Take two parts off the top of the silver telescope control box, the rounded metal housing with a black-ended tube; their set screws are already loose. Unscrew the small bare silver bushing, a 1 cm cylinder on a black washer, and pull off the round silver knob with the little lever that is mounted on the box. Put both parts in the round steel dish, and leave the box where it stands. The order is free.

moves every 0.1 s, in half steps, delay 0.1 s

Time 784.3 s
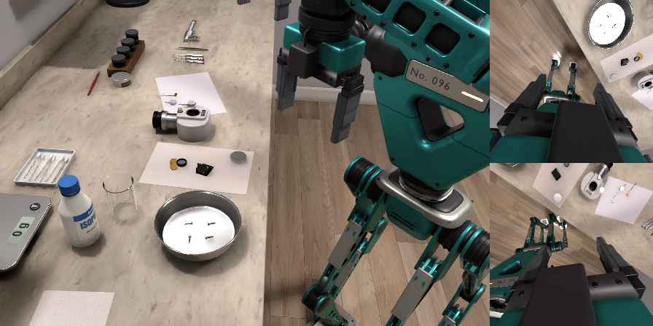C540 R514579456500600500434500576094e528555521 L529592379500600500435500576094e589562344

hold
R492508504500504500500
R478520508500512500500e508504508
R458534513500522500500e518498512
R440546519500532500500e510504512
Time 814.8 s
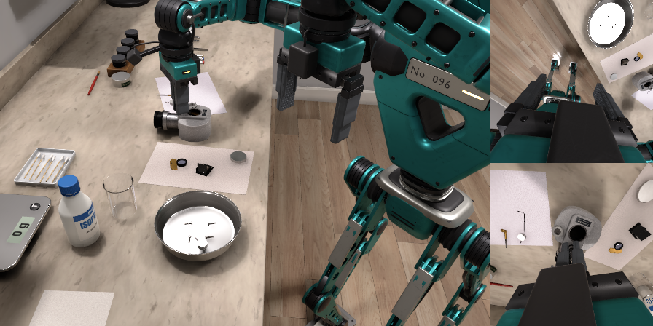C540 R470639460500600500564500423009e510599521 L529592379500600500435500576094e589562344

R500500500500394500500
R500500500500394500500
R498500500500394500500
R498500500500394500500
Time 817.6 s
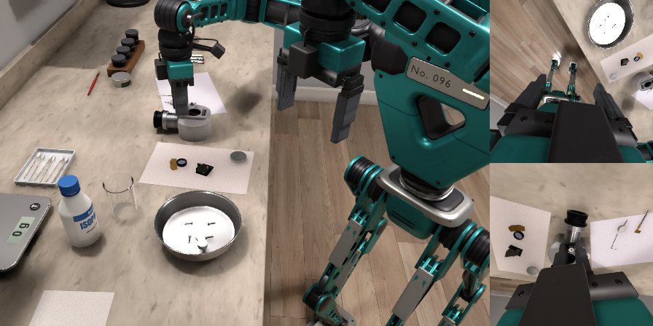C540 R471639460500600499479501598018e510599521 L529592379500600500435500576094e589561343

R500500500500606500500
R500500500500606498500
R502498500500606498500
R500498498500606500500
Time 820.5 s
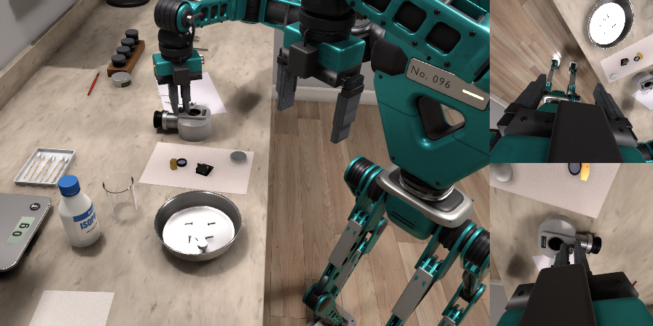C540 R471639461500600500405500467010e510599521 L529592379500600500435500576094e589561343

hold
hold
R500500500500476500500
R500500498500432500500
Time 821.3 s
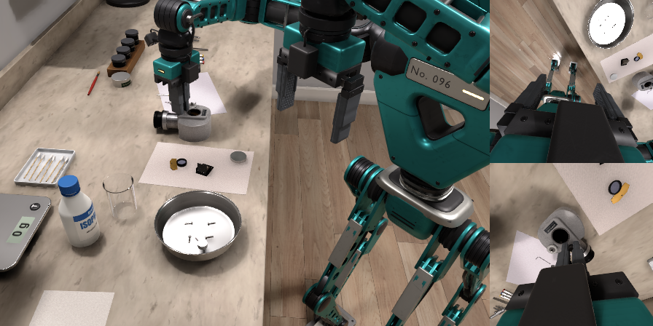C540 R470639460500600500461500408008e510599520 L529592379500600500435500576094e589561343

R502500500500394500500
R502502500500394500500
R500500500498394500500
R500500500498394500500
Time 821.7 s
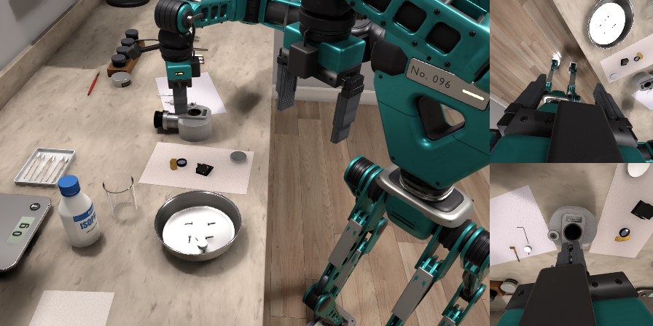C540 R470639460500600500539500408008e510599521 L529592379500600500435500576094e589561343

R500500500500394500500
R500500500500394502500
R500500500500394500500
R498500500500394500500
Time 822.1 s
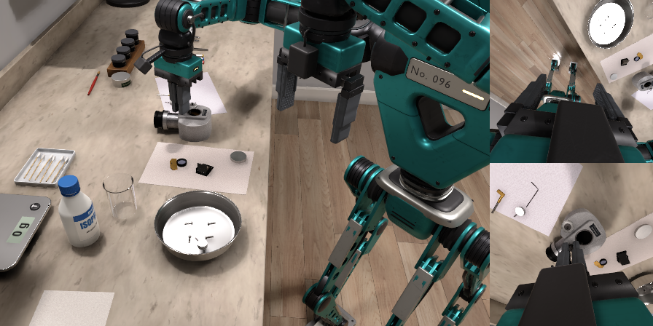C540 R471639459500600500589500455008e510599521 L529592379500600500435500576094e589561343

R498500500500394500500
R500500500500394500500
R500500500500394500500
R500500500500394500500
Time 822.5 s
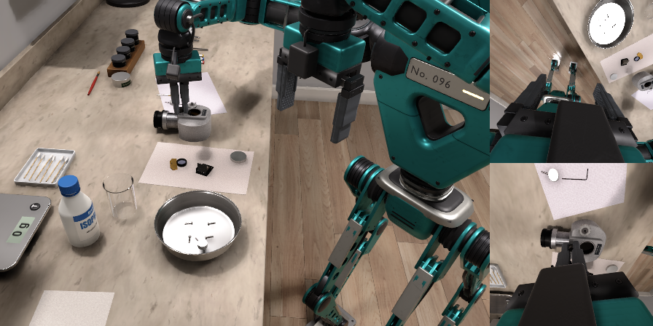C540 R471639459500600500591500542008e510599520 L529592379500600500435500576094e589561343

R498500500500394500500e502492502 Le502500500
R500500500500394500500
R500500500498394500500
R500502502500394500500
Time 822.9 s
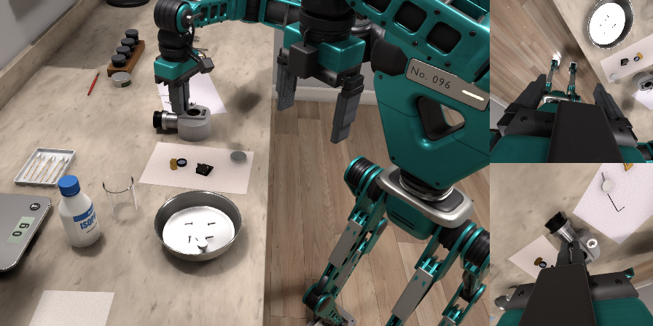C540 R471639459500600500542500591008e510598521 L529592379500600500435500576094e589561344

R500500502500394500500
R500500500500394500500
R500500500500394500500
R500500500500394502500
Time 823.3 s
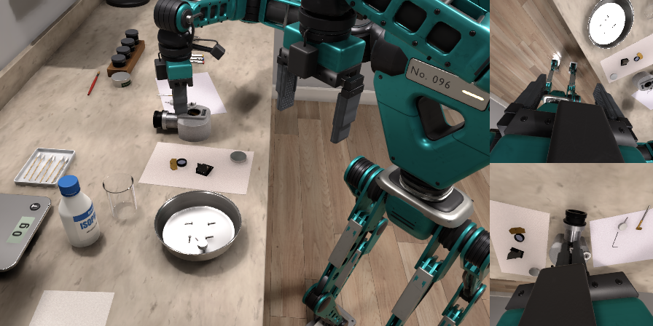C540 R471639460500600499455501589008e510599521 L529592379500600500435500576094e589561344

R500500500500418502500
R500500500500460500500
hold
hold
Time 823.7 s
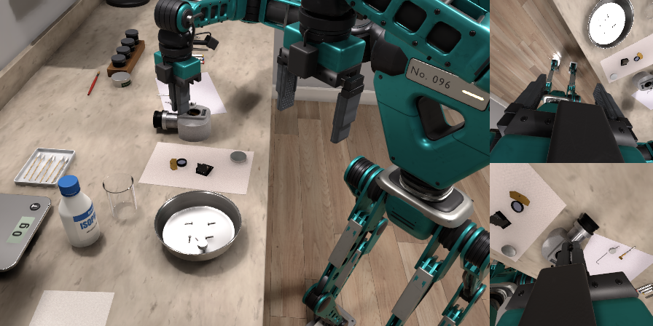C540 R471639460500600499425501566008e510599521 L529592379500600500435500576094e589561344

R500500500500500500515
R500500500500500500509
hold
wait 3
R500500500500508500500
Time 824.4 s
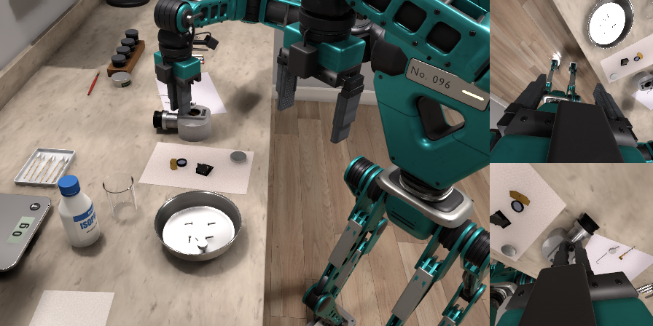C540 R471640460500600499425501566017e510599521 L529592379500600500435500576094e589561344

R500500500500546500500
R500500500500584500500
R500500500500602500500
R500500498500606500500
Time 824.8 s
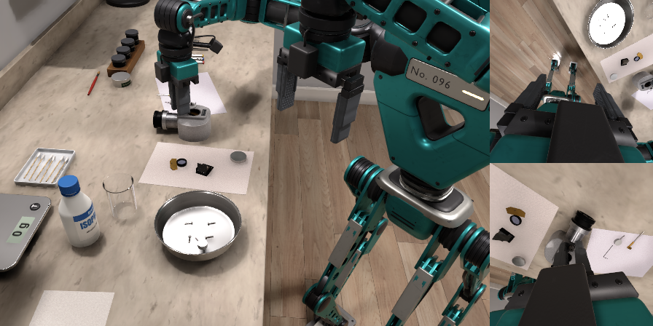C540 R471640460500600499459500591017e510599521 L529592379500600500435500576094e589561344

R500500498500606500500
R502500500500606500500
R502500502500606500500
R500498500500606500500
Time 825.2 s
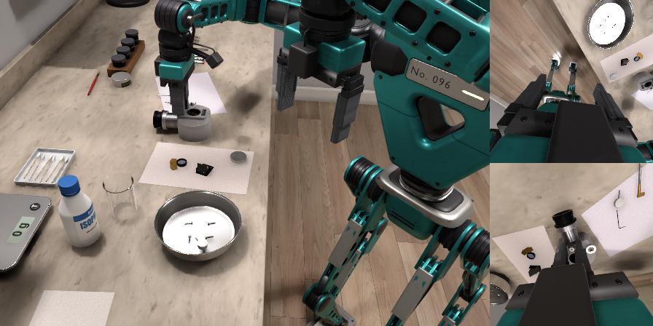C540 R471639459499600500528500596017e510599521 L529592379500600500435500576094e589561344

R500498500500606500500
R500500498498606500500
R500500500498606500500
R500500500500606498500
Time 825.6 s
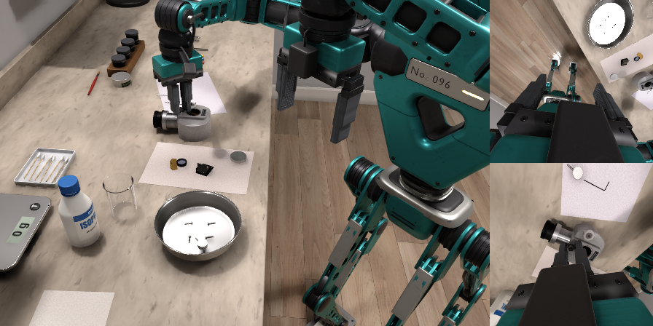C540 R471639459499600500593501537017e510599521 L529592379500600500435500576094e589561344

R500500500500606498500
R498500500500606500500
R498500502500606500500
R500500500500606500500
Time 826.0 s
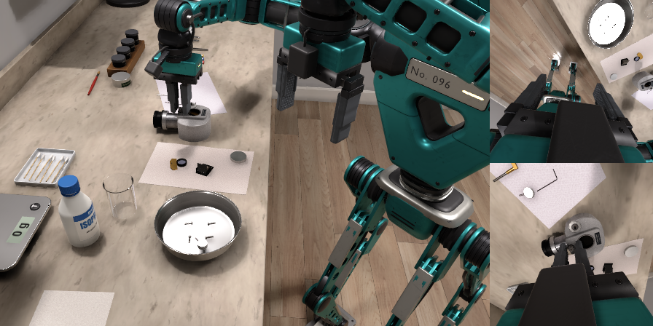C540 R470639459500600500591500459017e510599521 L529592379500600500435500576094e589561344

R500500500500606500500
R500500500500606500500
R498500502500606500500
R500502500500606500500e500494500
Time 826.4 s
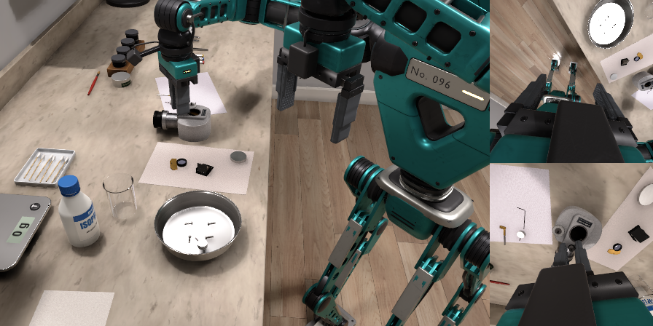C540 R470639460500600500543500410017e510599521 L529592379500600500435500576094e589561344

R500502500500606500500e500494500
R502500500500606498500e500498500
R502500500500606498500
R500500500500606500500
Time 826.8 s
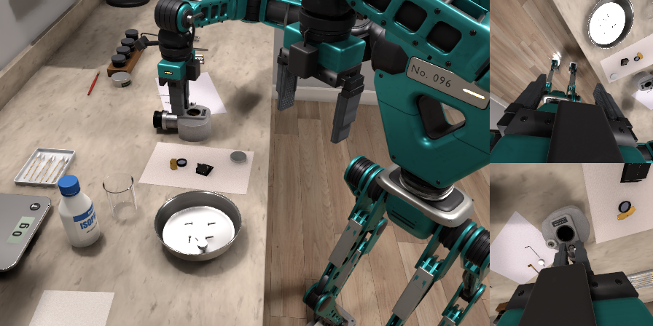C540 R470639460501600499456500410017e510599521 L529592379500600500435500576094e589561343

R500500500500606500500
R498498500500598500500
R498498500500560498500
R500500500500522498500
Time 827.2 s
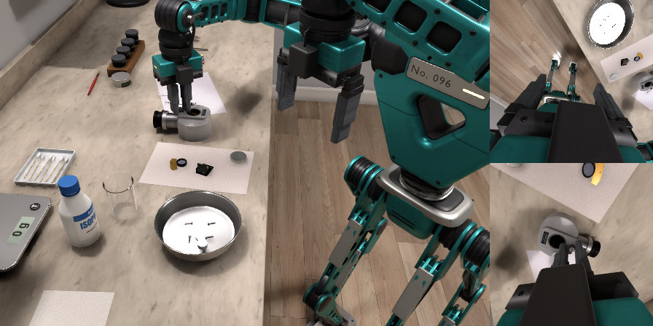C540 R470639461500600499407500463017e510599521 L529592379500600500435500576094e589561343

hold
hold
R500500500500498500482
hold
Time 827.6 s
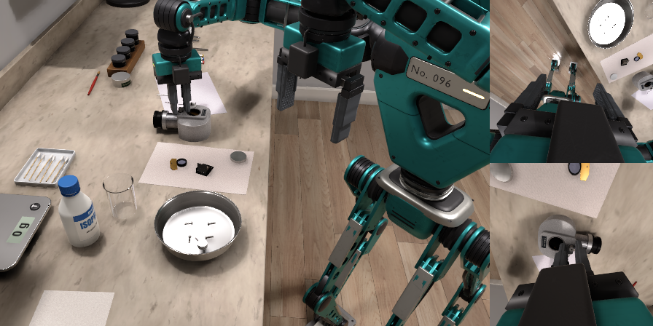C540 R471639461501600499405500467017e510599521 L529592379500600500435500576094e589561343

hold
hold
hold
hold
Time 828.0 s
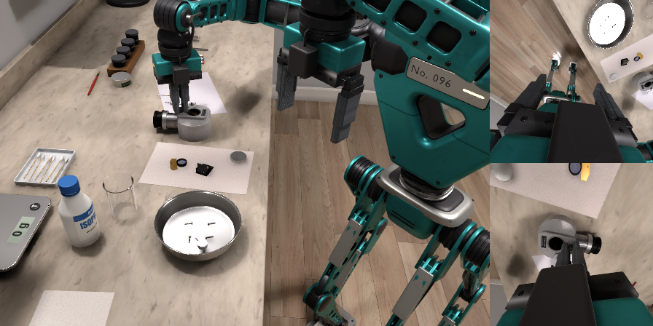C540 R471639461501600499406500467009e510599521 L529592379500600500435500576094e589561343

R500500500500494502500
R500500500500456502500
R500500500500416500500
R500500500500398500500
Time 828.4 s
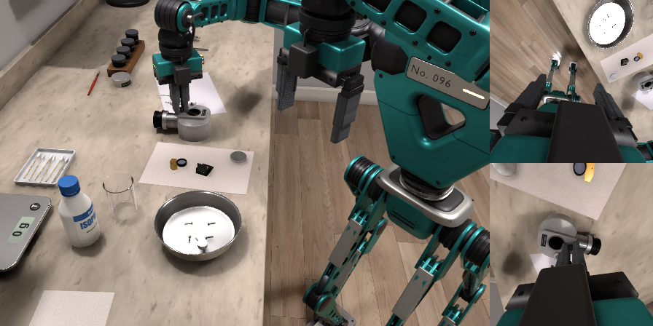C540 R470639461500600499416500446009e510599521 L529592379500600500435500576094e589561343

R500500500500394500500
R500500500500394500500
R500500500500394500500
R500500500500394502500
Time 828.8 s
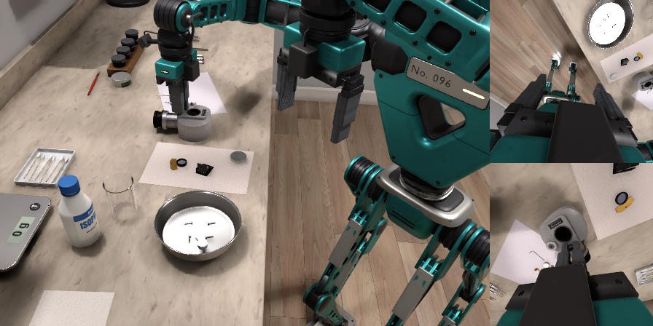C540 R470639460501600500480500402009e510599520 L529592379500600500435500576094e589561343

R500500500500394502500
R500500500500394500500
R502500500500394500500
R502502500500394500500
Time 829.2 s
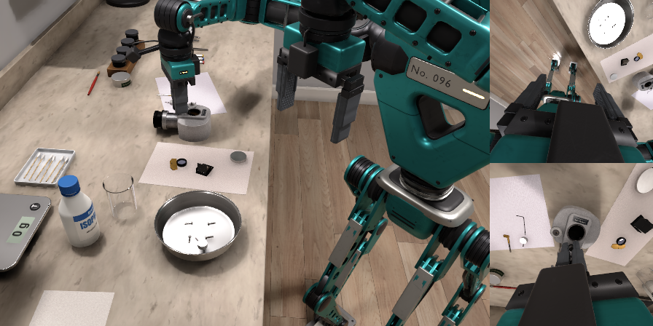C540 R470639460500600500557500418009e510599521 L529592379500600500435500576094e589561343

R502502500500396500500
R502502500500396500500
R502502500500394500500
R502502500500394500500
